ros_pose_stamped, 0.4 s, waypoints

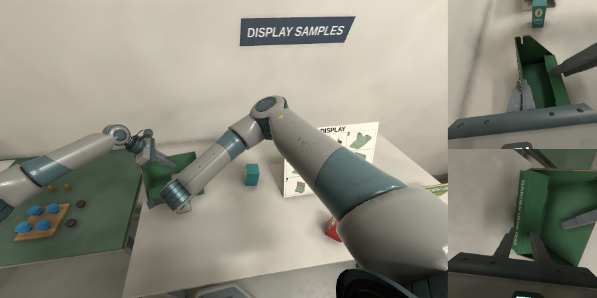R 534 70 55, 54 2 -84, 84 5 54, 41. L 661 113 97, 6 -57 -82, -100 -6 -3, 2. Base. Head -11 45. Camera 135 -14 683, 69 -14 -71, -20 -98 0
right_pose: {position: {x: 0.5344, y: 0.0697, z: 0.0548}, orientation: {x: 0.660, y: 0.696, z: 0.203, w: 0.197}}
right_gripper: {position: 0.0411}
left_pose: {position: {x: 0.6609, y: 0.1131, z: 0.0973}, orientation: {x: 0.691, y: -0.656, z: 0.229, w: 0.197}}
left_gripper: {position: 0.0024}
base: {forward: 0.0000, left: 0.0000, turn_left: 0.000}
head: {pan: -0.200, tilt: 0.780}

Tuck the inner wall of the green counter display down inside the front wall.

right_pose: {position: {x: 0.5466, y: 0.0693, z: 0.0428}, orientation: {x: 0.687, y: 0.718, z: 0.080, w: 0.079}}
right_gripper: {position: 0.0375}
left_pose: {position: {x: 0.6550, y: 0.1111, z: 0.0943}, orientation: {x: 0.689, y: -0.659, z: 0.216, w: 0.210}}
left_gripper: {position: 0.0000}
base: {forward: 0.0001, left: 0.0002, turn_left: 0.000}
head: {pan: -0.198, tilt: 0.779}
